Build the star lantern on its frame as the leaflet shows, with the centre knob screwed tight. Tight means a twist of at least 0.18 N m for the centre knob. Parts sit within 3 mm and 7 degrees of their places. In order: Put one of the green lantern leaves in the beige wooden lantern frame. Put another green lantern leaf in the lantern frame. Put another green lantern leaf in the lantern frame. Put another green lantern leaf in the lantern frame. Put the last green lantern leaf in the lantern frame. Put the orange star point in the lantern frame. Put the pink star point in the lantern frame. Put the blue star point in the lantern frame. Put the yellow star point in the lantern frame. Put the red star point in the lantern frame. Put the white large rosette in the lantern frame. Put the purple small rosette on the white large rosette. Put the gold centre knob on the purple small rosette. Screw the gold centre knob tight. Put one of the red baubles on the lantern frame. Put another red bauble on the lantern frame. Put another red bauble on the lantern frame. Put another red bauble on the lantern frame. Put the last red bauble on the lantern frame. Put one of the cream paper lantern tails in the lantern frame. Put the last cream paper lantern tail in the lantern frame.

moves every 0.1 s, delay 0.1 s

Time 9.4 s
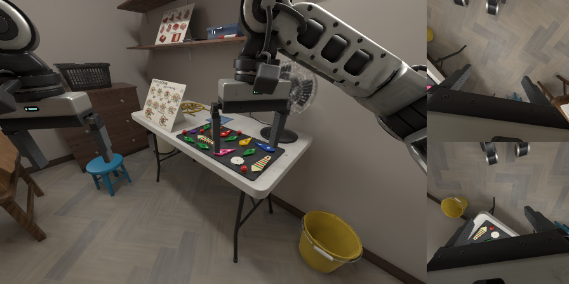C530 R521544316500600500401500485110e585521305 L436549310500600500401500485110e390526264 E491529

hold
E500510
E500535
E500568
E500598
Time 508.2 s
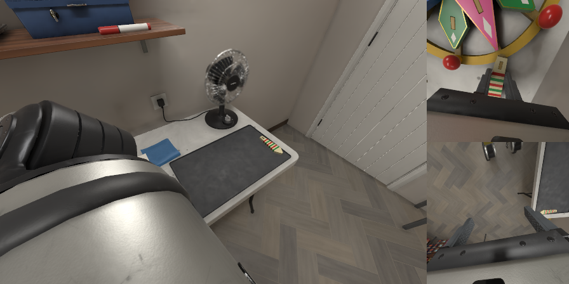C546 R589538262500600500434500575110e614515203 L374647356500600500451500587028e406557301 E549546

L500506500e502508498
Le503509498
L500501501e500499501
L500501500
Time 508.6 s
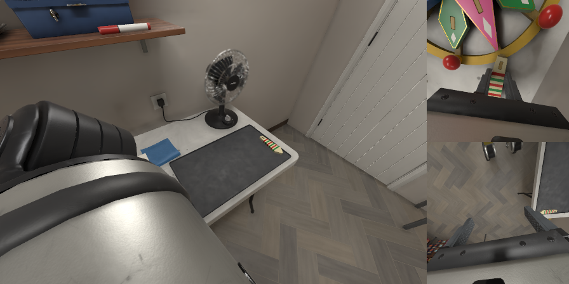C546 R589538262500600500434500575110e614515203 L374647356500600500451500587028e406558301 E549546

hold
hold
hold
hold
L500501500500500500516
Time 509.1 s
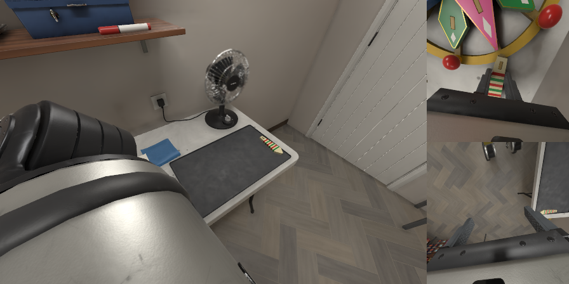C546 R589538262500600500434500575110e614515203 L374647356500600500451500587028e406558301 E549546

hold
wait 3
L500500500
hold
L500496499
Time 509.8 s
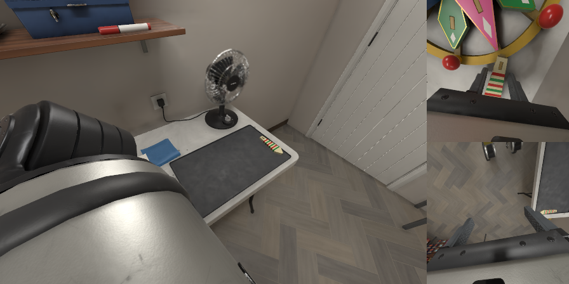C546 R589538262500600500434500575110e614515202 L374647356500600500451500587044e406558301 E549546

L500491499
L500486499e494494491
L500481499e493493489
L500479498e492488490
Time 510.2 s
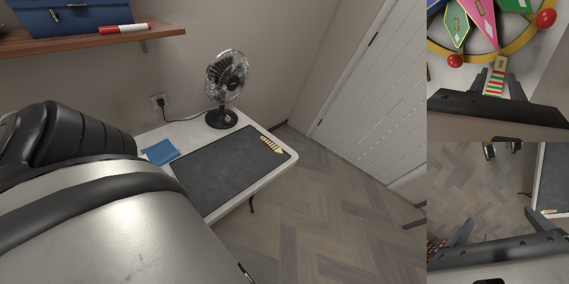C546 R589538262500600500434500575110e614515203 L374642356500600500451500587044e403555297 E549546

L500479499
L500483500
L500488501
hold
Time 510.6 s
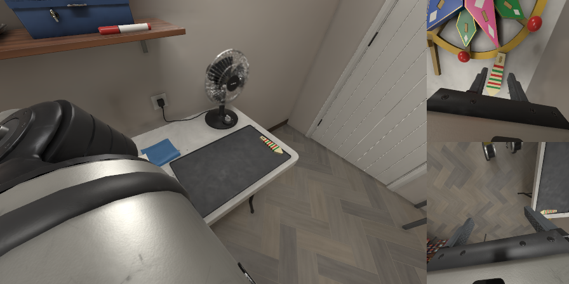C546 R589538262500600500434500575110e614515203 L374634355500600500451500587044e401550295 E549546

L500499500
L500500500
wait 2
B508500492
B523500478
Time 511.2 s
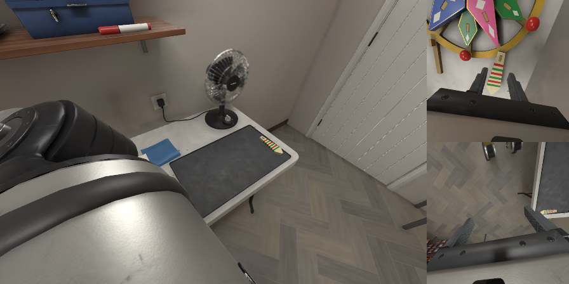C546 R589538262500600500434500575110e615515202 L374633355500600500451500587044e402550296 E549546

L502499502 B539499464
R504502502 L504499503 B547498457
B546498457
B537499466
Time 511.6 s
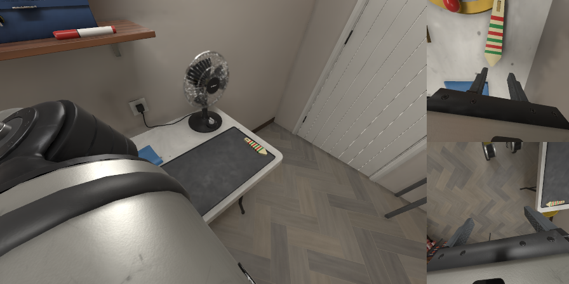C546 R589538262500600500434500575110e613515202 L374633356500600500451500587044e400550294 E549546

B521499480
L498501499
R497499498 L497500498
hold
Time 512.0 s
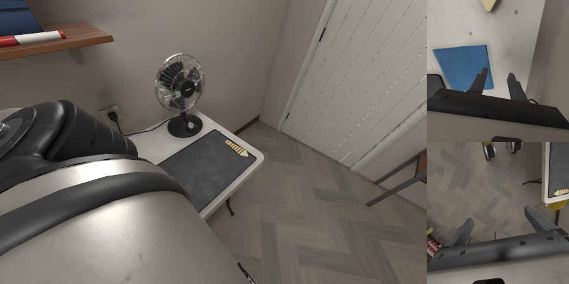C546 R589538262500600500434500575110e614515202 L374633355499600500451500587044e400550294 E549546

hold
hold
R500500500 L500500500
hold
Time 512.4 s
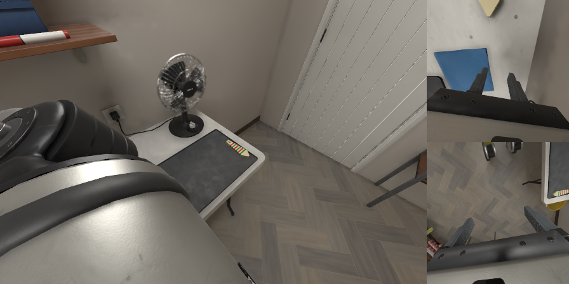C546 R589538262500600500434500575110e614515202 L374633356500600500451500587044e401550295 E549546

hold
L509499496500502500496
L518498491500504500500
L528496487500507500500
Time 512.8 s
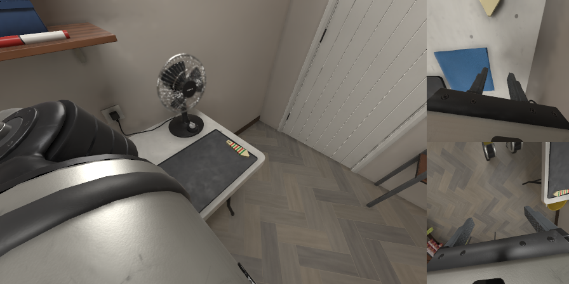C546 R589538262500600500434500575110e614515202 L377633354500600500453500588040e400548291 E549546

L536496485500509500500
L539496485500510500500
L540496485500510499500
L542495485500510499500
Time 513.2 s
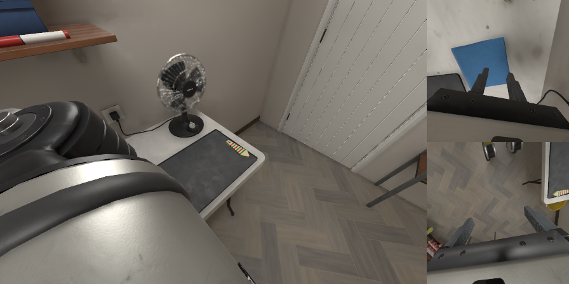C546 R589538262500600500434500575110e614515202 L394631347499600501467499594040e397543282 E549546

L543495485500510500500e498493490
L542496488499510500500e499496495
L541498492499510499500
L541499496500510499500
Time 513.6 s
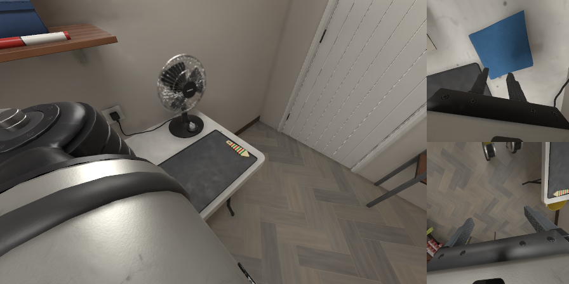C546 R589539262500600500434500575110e614516202 L411630342499600500479500598040e396541280 E549546

L543499498500510499500
L544498502499511500500e503502519
L543498506499511500500e505504524
L543499508500511500500e507503528
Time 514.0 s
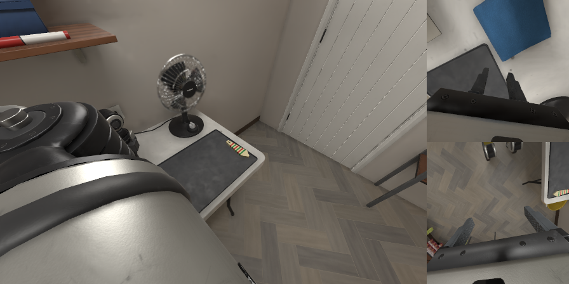C546 R589538262500600500434500575110e614515202 L432629343500600500497500600040e397541288 E549546

L543501508500510500500e509502531
L543501509500510499500e512502534
L543501510500510499500e516495540
L542500510500510500500e521485546
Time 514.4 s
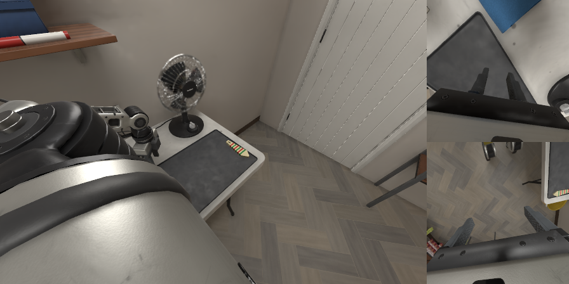C546 R589538262500600500434500575110e614515202 L448629346500600500511500599040e403541304 E549546

L541500510500510500500e526481547
L542500510500510500500e530485544
L543500509500510499500
L544501509500510499500
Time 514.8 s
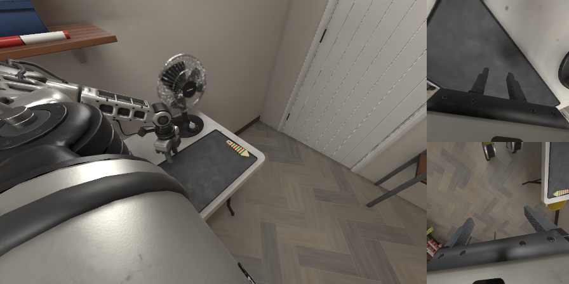C546 R589539262500600500434500575110e614516202 L467630350500600500526500596040e416535323 E549546

L543501511500511500500
L543502513500511500500e536502528
L542503514500511500500e536503525
L540503515500511500500
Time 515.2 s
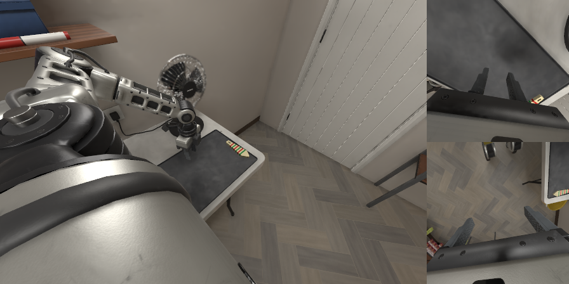C546 R589538262500600500434500575110e614515203 L486630355500600500542500591040e432535336 E549546

L539502517500512499500
L537503519500513499500
L535503522500513500500
L534504524500512500500
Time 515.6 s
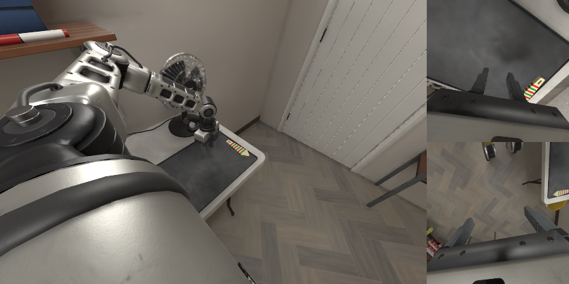C546 R589537262500600500434500575110e614515203 L503631363500600500558500582040e449535343 E549546

L534504524500511500500
L533506524501509500500
L533508525501508500500
L532511525
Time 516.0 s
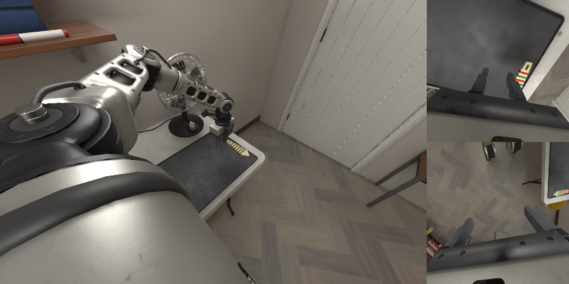C546 R589537262500600500434500575110e614515203 L517633374500600500570501572040e466540346 E549546

L530514524500502499500
L523516518
L514515512
L506510506501500500500
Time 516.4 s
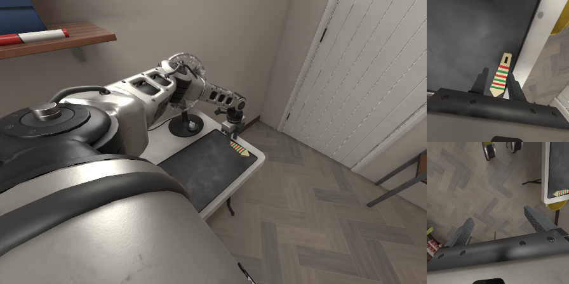C546 R589538262500600500434500575110e614515203 L530640383500600499572501569040e481549343 E549546

hold
hold
hold
hold
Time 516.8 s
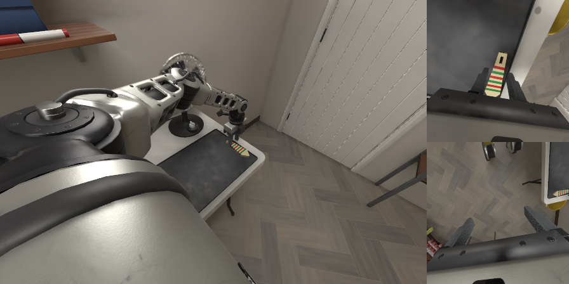C546 R589537262500600500434500575110e614515203 L530641383500600500572500569040e482549343 E549546

hold
L501500499
L503501498
L504503497
L503504497
L502505499
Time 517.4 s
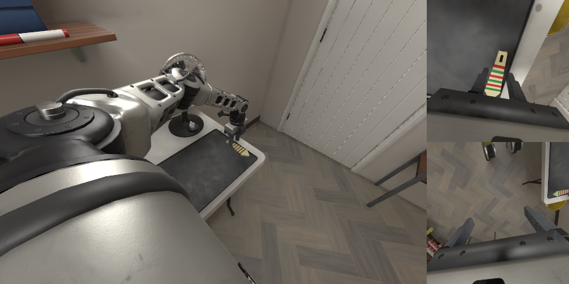C546 R589538262500600500434500575110e614515203 L531642382500600500572500569040e483550343 E549546

L502506500
L501507500
L501506500
L501506500
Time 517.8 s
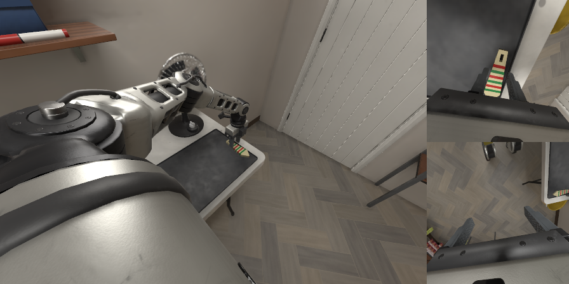C546 R589537262500600500434500575110e614515203 L532645382500600500572500569040e485552342 E549546

L500506500
L500505500
L500504501
L499503500
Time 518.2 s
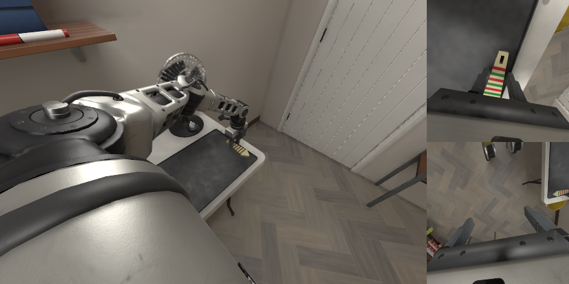C546 R589537262500600500434500575110e614515203 L532647382500600500572500569040e486554341 E549546

hold
hold
hold
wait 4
L499501500500500500460
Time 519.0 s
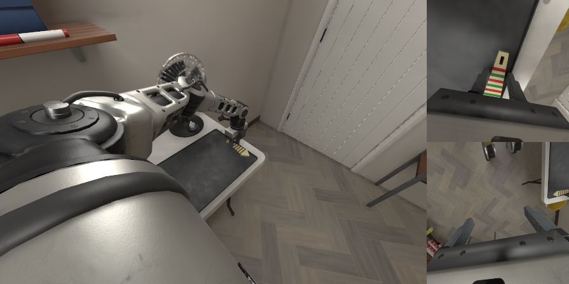C546 R589538262500600500434500575110e614515203 L532647382500600500572500569040e486554341 E549546

Le503498499
hold
hold
hold
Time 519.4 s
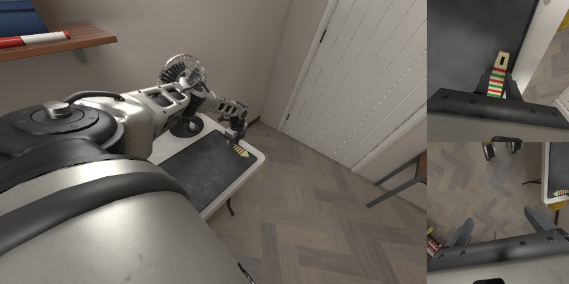C546 R589538262500600500434500575110e614516203 L531648382501600500572500569030e487554341 E549546

hold
L500491500
L500480499
L496470497
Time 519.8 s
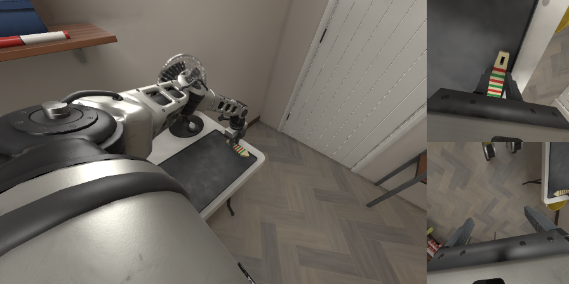C546 R589538262500600500434500575110e614515202 L531642382500600500572500569030e484551342 E549546

L490467494500498500500
L477473489500495500500
L465483483499493501500e457478505
L461490479499492500500e455482501
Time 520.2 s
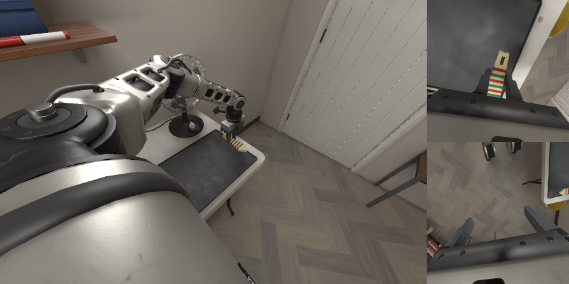C546 R589538262500600500434500575110e614515202 L520632376500600500567500574030e468540346 E549546

L462494477499492500500e456487497
L462497478500491500500e458491494
L462499479499491501500
L469500483499493500500
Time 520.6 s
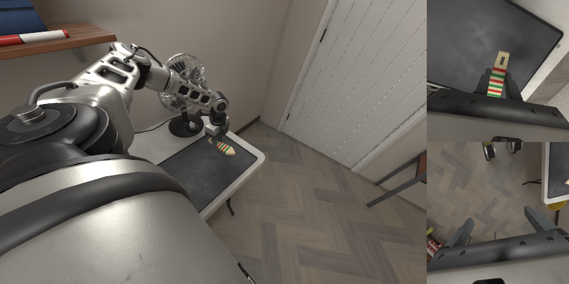C546 R589538262500600500434500575110e614515203 L505630368500600500558500582030e450536343 E549546

L479500487500496500500
L490500493500498500500
L497500498
hold
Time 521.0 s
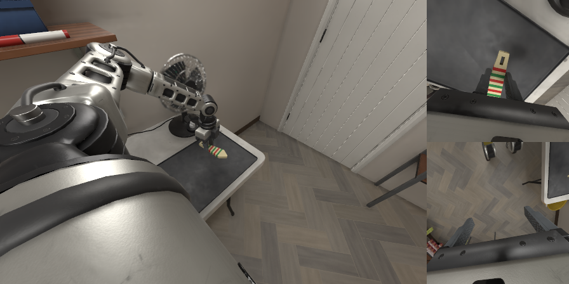C546 R589538262500600500434500575110e614515202 L499630364500600500554500584030e443535341 E549546

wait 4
L501500500
hold
hold
hold
B496500503
B484500512
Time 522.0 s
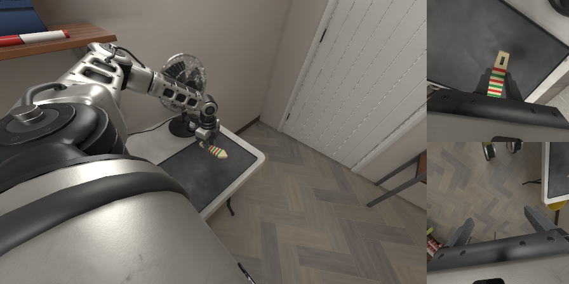C546 R589538262500600500434500575110e614515202 L499631364500600500554500584030e443536341 E549546

B468499524
L497499499 B455499533
B448498538
R499500500 B448498539
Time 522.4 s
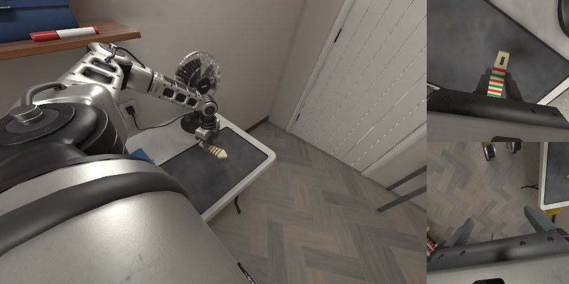C546 R589538262500600500434500575110e612515202 L499630364500600500554500584030e439536338 E549546

B454498535
B465499527
L501500501 B481500515
R503501501 L502500501
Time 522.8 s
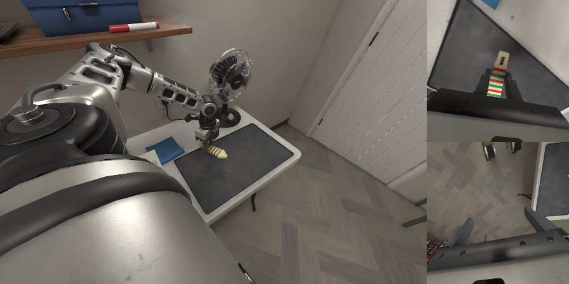C546 R589538262500600500434500575110e614515203 L500630364501600500554499584030e443536341 E549546

hold
hold
hold
hold
